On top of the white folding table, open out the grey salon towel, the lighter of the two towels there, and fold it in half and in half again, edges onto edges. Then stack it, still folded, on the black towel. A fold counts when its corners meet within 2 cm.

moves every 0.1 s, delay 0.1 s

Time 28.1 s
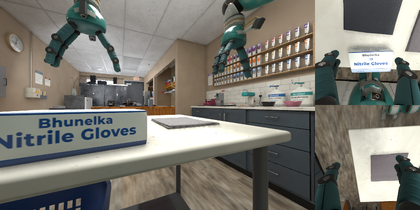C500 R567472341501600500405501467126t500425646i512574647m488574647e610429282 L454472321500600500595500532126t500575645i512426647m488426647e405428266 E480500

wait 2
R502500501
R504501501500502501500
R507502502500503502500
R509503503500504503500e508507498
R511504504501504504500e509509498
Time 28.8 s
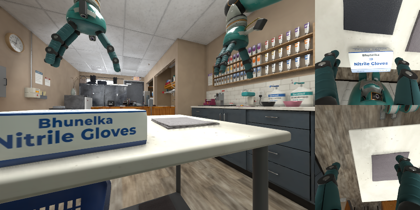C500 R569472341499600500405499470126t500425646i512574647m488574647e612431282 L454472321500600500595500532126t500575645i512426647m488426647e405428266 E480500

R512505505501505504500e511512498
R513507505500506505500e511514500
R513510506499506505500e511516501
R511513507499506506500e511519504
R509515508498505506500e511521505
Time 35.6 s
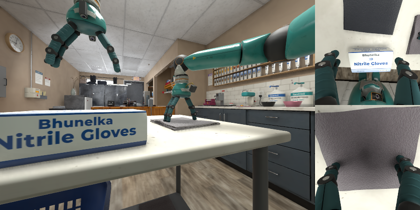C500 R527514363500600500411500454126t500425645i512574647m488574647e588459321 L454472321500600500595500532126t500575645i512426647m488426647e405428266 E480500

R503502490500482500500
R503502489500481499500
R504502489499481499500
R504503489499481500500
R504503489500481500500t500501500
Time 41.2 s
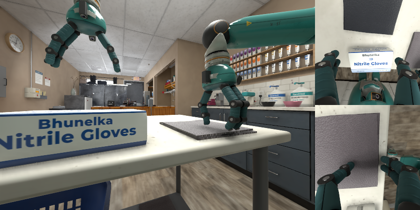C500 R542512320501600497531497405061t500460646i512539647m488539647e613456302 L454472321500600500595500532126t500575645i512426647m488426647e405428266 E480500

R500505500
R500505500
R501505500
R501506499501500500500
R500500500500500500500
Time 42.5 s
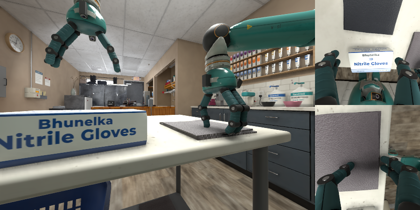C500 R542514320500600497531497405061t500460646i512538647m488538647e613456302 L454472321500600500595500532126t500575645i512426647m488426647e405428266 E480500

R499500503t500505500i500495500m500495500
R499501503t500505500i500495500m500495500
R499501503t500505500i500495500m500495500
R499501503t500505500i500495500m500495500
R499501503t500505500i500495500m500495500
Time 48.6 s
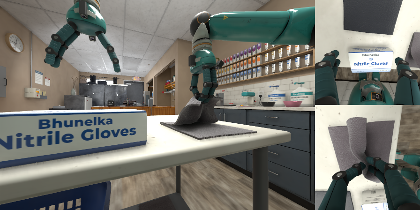C500 R537496334501600500531500405000t500489646i512504647m488505647e605455310 L454472321500600500595500532126t500575645i512426647m488426647e405428266 E480500

hold
hold
hold
hold
hold
hold
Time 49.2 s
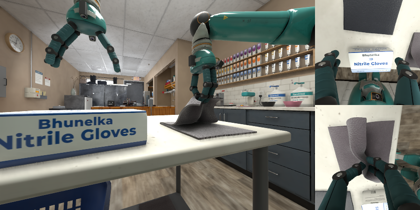C500 R537496334501600500531500405000t500489646i512504647m488505647e605455310 L454472321500600500595500532126t500575645i512426647m488426647e405428266 E480500

hold
hold
hold
hold
hold
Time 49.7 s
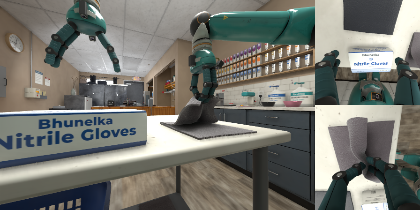C500 R537496334501600500531500405000t500489646i512504647m488505647e605455310 L454472321500600500595500532126t500575645i512426647m488426647e405428266 E480500

hold
hold
hold
hold
hold
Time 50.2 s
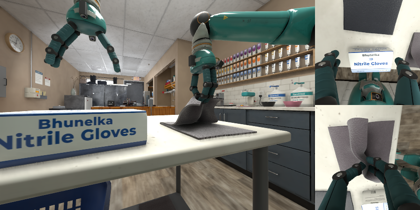C500 R537496334501600500531500405000t500489646i512504647m488505647e605455310 L454472321500600500595500532126t500575645i512426647m488426647e405428266 E480500

hold
hold
hold
hold
R497493508500500501500
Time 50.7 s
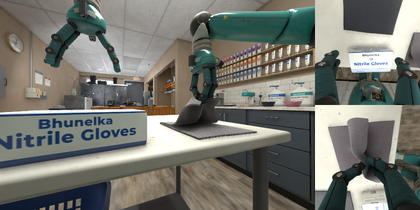C500 R537496334501600500531500405000t500489646i512504647m488505647e605455310 L454472321500600500595500532126t500575645i512426647m488426647e405428266 E480500

R493485518
R489480528
R487479535499500500500
R486482539e471491515
R485487541e470483511
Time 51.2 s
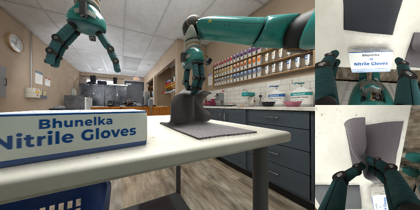C500 R532487348499600499531499405000t500489646i512504647m488505647e596454316 L454472321500600500595500532126t500575645i512426647m488426647e405428266 E480500

R485491543e468485511
R484496544e464492513
R484502544
R485507543
R485512542
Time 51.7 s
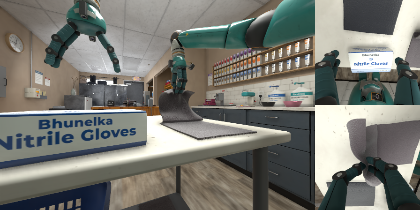C500 R524484371500600499531499405000t500489646i512504647m488505647e577449323 L454472321500600500595500532126t500575645i512426647m488426647e405428266 E480500

R485517541502500500500
R486524538504500501500
R488529535506500502500
R490533531507500502500
R492537526507500502500
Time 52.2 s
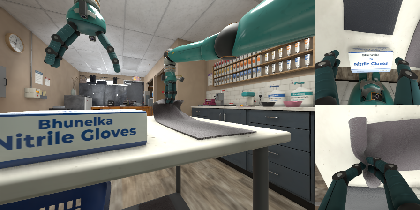C500 R517495392498600504531505405000t500489646i512504647m488505647e556454327 L454472321500600500595500532126t500575645i512426647m488426647e406428265 E480500

R494535518506500501500
R497529511
R498521506
R499515503
R500509501
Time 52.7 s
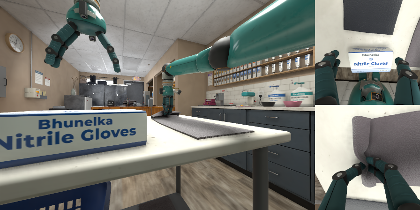C500 R514510399496599510531511406000t500489646i512504647m488505647e552462329 L454472321500600500595500532126t500575645i512426647m488426647e405428265 E480500

hold
hold
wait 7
R500501500t500528483i500479488m500479488
R500503500t500509494i500499496m500498496
R500504501t500485500i500522500m500521500
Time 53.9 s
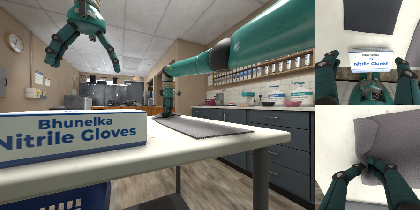C500 R514512400496599510531511406000t500489646i512504647m488505647e553463329 L454472321500600500595500532126t500575645i512426647m488426647e405428266 E480500

R500504502501499501500t500476500i500529500m500527500
R498503503502499501500t500472501i500530500m500529500
R498500506503500501500t500485500i500516500m500516500
R496499509504500501500t500495500i500509500m500509500
R496500512506500502500t500501500m500504500
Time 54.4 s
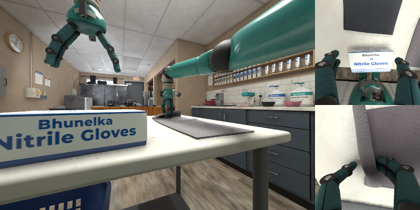C500 R514513401495599513532514406052t500464645i512533646m488533646e553464329 L454472321500600500595500532126t500575645i512426647m488426647e405428266 E480500

R496500514508500503500
R496500516509500503500
R495499517509500503500
R494497517509500503500t500502500
R495491515509500503500t500509498i500494499m500494499
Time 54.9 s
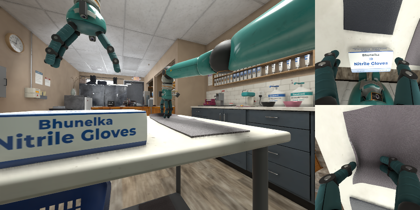C500 R511512409491596526531528409055t500465645i512537646m488537646e553464329 L454472321500600501595500532126t500575645i512426647m488426647e405428266 E480500

R496483511508500503500t500515497i500488499m500489499
R499477504t500498500i500498500m500498500
R502476496m500502501
R506475488498500500500t500490502
R509474480496500499500
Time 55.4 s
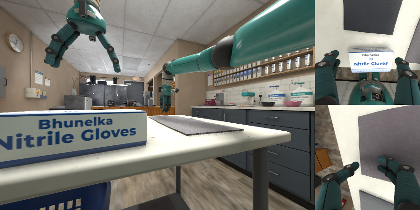C500 R510503413487593536530538412045t500469645i512532646m488532646e555461329 L454472321500600500595500532126t500575645i512426647m488426647e405428266 E480500

R512478472493500498500
R514484467492500497500
R517488464491500496500
R518489462490500497500
R518490461490500497500
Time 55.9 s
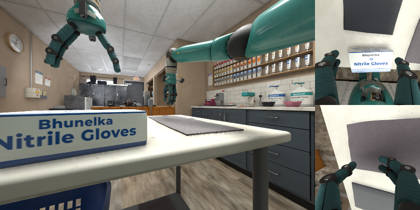C500 R517493397491597525531526409052t500465646i512534646m488534647e567455326 L454472321500600500595500532126t500575645i512426647m488426647e405428266 E480500

R517490461491500497500
R517490461491500497500
R518491462490500497500e521493491
R515493468491500497500e516493492
R512494475493500498500
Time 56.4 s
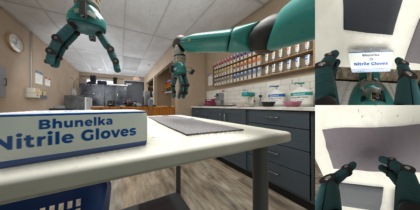C500 R527487375497600508532509406052t500465646i512534646m488534647e581451322 L454472321500600500595500532126t500575645i512426647m488426647e405428266 E480500

R508495481495500498500
R506497487496500499500
R503499493
R501500498
hold
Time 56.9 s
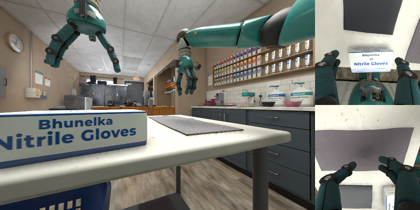C500 R531485365499600500532501405052t500465646i512534646m488534647e585450320 L454472321500600500595500532126t500575645i512426647m488426647e405428266 E480500

hold
R502506490
R505513478500501499500
R508519468501502499500
R508522462501502500500
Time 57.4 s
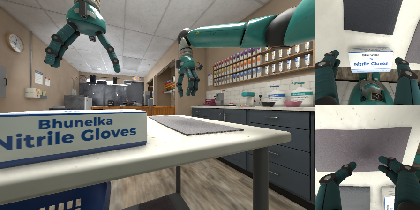C500 R532488361500600500531500405052t500465646i512534646m488534647e589451318 L454472321500600500595500532126t500575645i512426647m488426647e405428265 E480500

R509524459
R509525459500502500500
R509526460
R509527463500502500500
R507525471
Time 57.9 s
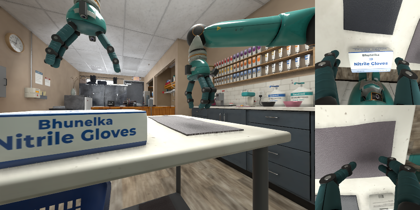C500 R536500341500600502528502404052t500465646i512534646m488534647e604453309 L454472321500600500595500532126t500575645i512426647m488426647e405428266 E480500

R505522479
R503518486
R502513491e504499496
R501507496
hold
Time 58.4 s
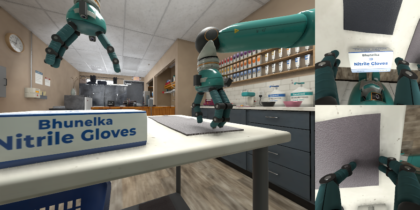C500 R539513328500600502527501404052t500465646i512534646m488534647e610455305 L454472321500600500595500532126t500575645i512426647m488426647e405428266 E480500

hold
hold
R500501500
R500503499
R500505499
R500505500
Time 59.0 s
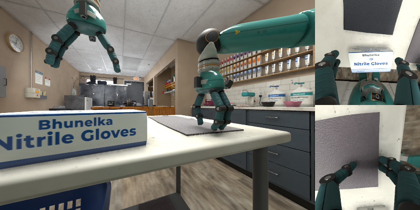C500 R539514327500600501527501404052t500465646i512534646m488534647e610455305 L454472321500600500595500532126t500575645i512426647m488426647e405428266 E480500

R500505500
R500505499
R500505499500500501500
R500500500500500500500
hold
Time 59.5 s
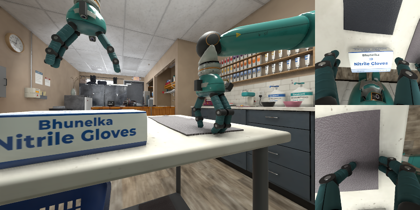C500 R539516327500600502527502404052t500465645i512534646m488534647e610455305 L454472321500600500595500532126t500575645i512426647m488426647e405428266 E480500

hold
hold
hold
hold
Rt500505500i500495500m500495500
R500501501499500501500
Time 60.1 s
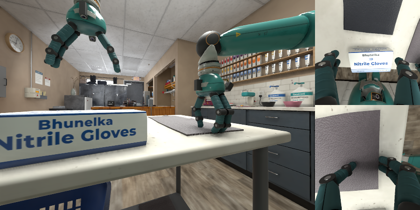C500 R539516327500600502527502404052t500465646i512534646m488534647e610455305 L454472321500600500595500532126t500575645i512426647m488426647e405428266 E480500

R499501502t500505500m500495500
R499501503t500505500i500495500m500495500
R499501503t500505500i500495500m500495500
R500502503t500505500m500495500
R500502503t500505500i500496500m500495500
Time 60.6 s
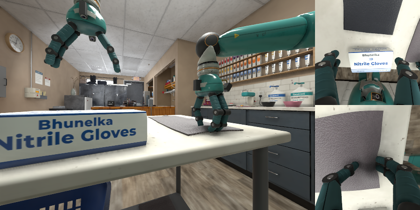C500 R539516328499600501527501404038t500471646i512526646m488526647e610455305 L454472321500600500595500532126t500575645i512426647m488426647e405428266 E480500

R499501503t500505500i500496500m500495500
R499502503t500505500i500496500m500495500
R500502503t500505500i500496500m500495500
R500501503t500505500i500496500m500495500
R500502503t500505500i500496500m500495500
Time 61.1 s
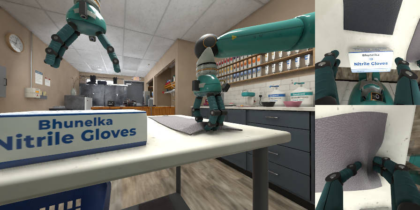C500 R538516330499600501527502404025t500478645i512521646m488519647e609456306 L454472321500600500595500532126t500575645i512426647m488426647e405428266 E480500

R500502503t500505500i500496500m500495500
R500501502t500505500i500496500m500495500
R500502502t500505500i500496500m500495500
R499502503t500505500i500496500m500495500
R499502503499500500500t500505500i500496500m500494500
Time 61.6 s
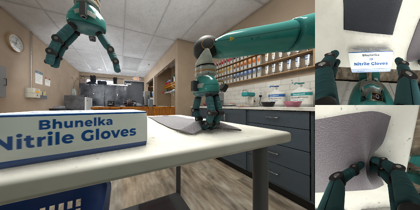C500 R538516332499600502527502404012t500485645i512516646m488513647e609456306 L454472321500600500595500532126t500575645i512426647m488426647e405428266 E480500

Rt500505500i500496500m500494500
Rt500505500i500495500m500494500
Rt500505500i500495500m500494499
Rt500500499i500495500m500493499
Ri500494500m500492499
R502501496t500500499i500493499
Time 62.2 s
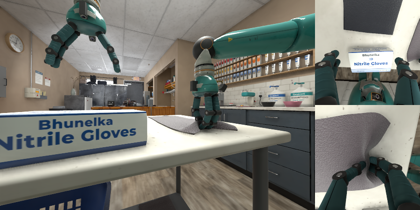C500 R538515332499600501527501404004t500488646i512511647m488507648e608456307 L454472321500600500595500532126t500575645i512426647m488426647e405428266 E480500

R504498488t500501500i500493499
R507495477t500501499i500493499
R511491467498500499500t500503499i500495499m500495498
R512488462496499499500t500516493i500488494m500486493
R512488463494499498500t500528486i500481489m500478487
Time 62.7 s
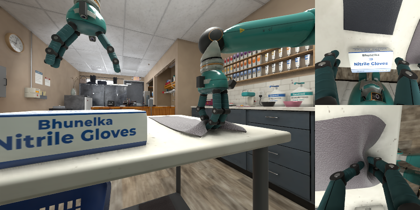C500 R541513323499600500527500404003t500484646i512505648m488503648e612454302 L454472321500600500595500532126t500575645i512426647m488426647e405428265 E480500

R509485471495500498500t500533480i500476485m500473483
R503478490500500500500
R497472509505500501500
R492473524504500501500t500531481
R489479533
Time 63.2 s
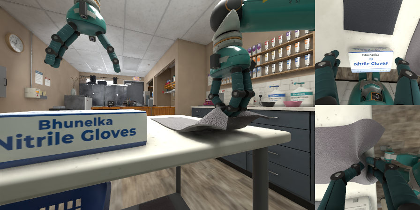C500 R544503313500600499527499404000t500487645i512504646m488502647e615452297 L454472321500600500595500532126t500575645i512426647m488426647e405428266 E480500

R487484539e480499521
R487488540e478499521
R487492541500499500500e478500520
R487496541e477500519
R487500541e476503519
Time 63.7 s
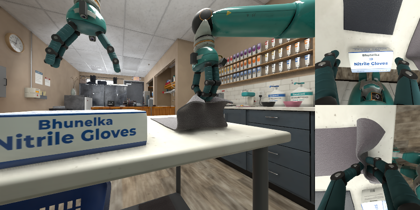C500 R537494334500600499528499404000t500487645i512504646m488502647e605451308 L454472321500600501595500532126t500575645i512426647m488426647e405428265 E480500

R487504541e476505518
R487509540
R487513539
R488518539501499500500
R488521538
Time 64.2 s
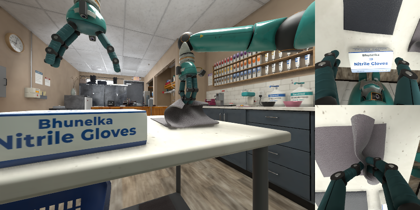C500 R530497356500600499528499404000t500487645i512504646m488502647e591454318 L454472321500600500595500532126t500575645i512426647m488426647e405428266 E480500

R488521537
R489520535
R491517529
R493513523
R495510517
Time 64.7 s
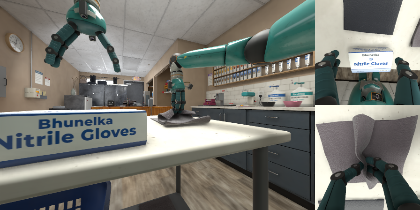C500 R524507376500600499529499404000t500487645i512504646m488502647e577460325 L454472321500600500595500532126t500575645i512426647m488426647e405428266 E480500

R496507511
R498503505500500500500
hold
hold
R500500500
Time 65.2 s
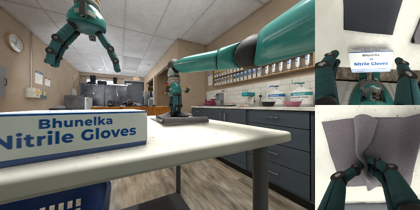C500 R523510381500600499529499404000t500487645i512504646m488502647e572461327 L454472321500600500595500532126t500575645i512426647m488426647e405428266 E480500

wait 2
R499500503
R498500507500499500500
R497501512
R496501515501498500500
R496501514
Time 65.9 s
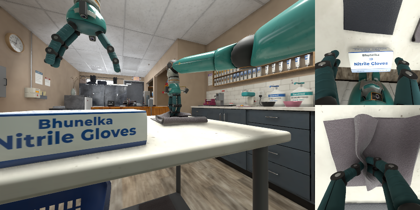C500 R522510384500600499530499405000t500487645i512504646m488502647e569462328 L454472321500600500595500532126t500575645i512426647m488426647e405428266 E480500

R497500511
R498500508
R499500505500499500500
R499500503
hold
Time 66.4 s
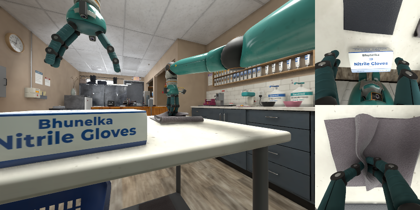C500 R520510390500600500532500405000t500487645i512504646m488502647e562462329 L454472321500600500595500532126t500575645i512426647m488426647e405428266 E480500

hold
R500495500501502500500
R501489500501503500500
R501483500500504500500
R502480500500505500500
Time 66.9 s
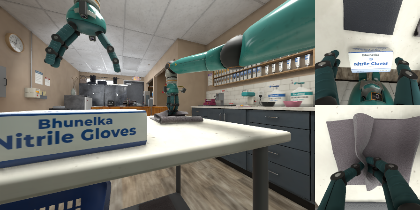C500 R520508390500600501530501405000t500487645i512504646m488502647e561461329 L454472321500600500595500532126t500575645i512426647m488426647e405428266 E480500

R501481503501504501500
R501485507502502501500
R499495508
R499507508502500500500
R499516507
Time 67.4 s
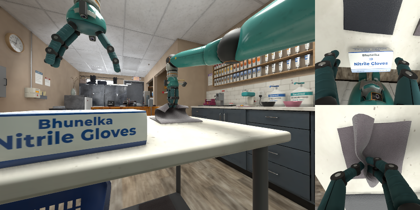C500 R521500392499600503525503403000t500487645i512504646m488502647e558457328 L454472321500600500595500532126t500575645i512426647m488426647e405428266 E480500

R499519505
R499518504
R499514503
R499511501
R499507501
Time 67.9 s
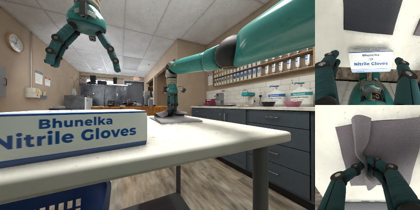C500 R520509395499600504525504403000t500487645i512504646m488502647e557462329 L454472321500600500595500532126t500575645i512426647m488426647e405428266 E480500

R500504501
hold
hold
hold
hold
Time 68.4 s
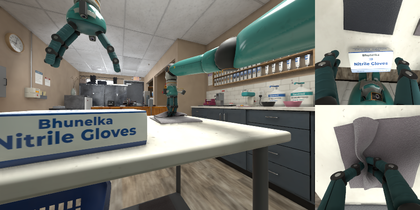C500 R520511396499600504525504403000t500487645i512504646m488502647e557463329 L454472321500600500595500532126t500575645i512426647m488426647e405428266 E480500

hold
R500501499499500500500t500525487i500484491m500481490
R500502499t500494504i500516505m500515505
R499504500t500451505i500550506m500553505
R499504501t500441501i500559503m500563502
R499502504t500450496i500550497m500555496
R499502506501500501500t500473493i500543488m500546487
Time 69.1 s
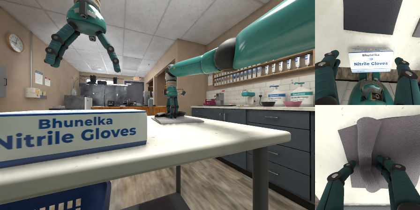C500 R520511396499600503525504403073t500450652i512541654m488539654e556463329 L454472321500600500595500532126t500575645i512426647m488426647e405428266 E480500

R497501509504500501500t500489496i500531487m500533486
R497500511505500501500t500496498i500523489m500520490
R496498514507500502500i500502499m500498500
R495498516508500503500t500501500i500491505m500489506
R495497516509500503500i500488506m500489506
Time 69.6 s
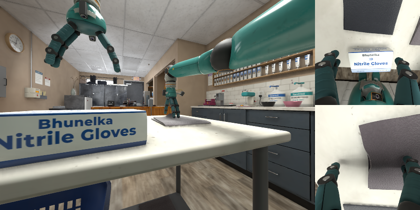C500 R519512401497599510525511404126t500424645i512586640m488586641e554463329 L454472321500600500595500532126t500575645i512426647m488426647e405428266 E480500

R495496516509500503500m500493503
R496490514509500503500i500493503m500494502
R497485511508500503500i500494503m500495502
R499479505i500495502
R500475497i500499501m500500501
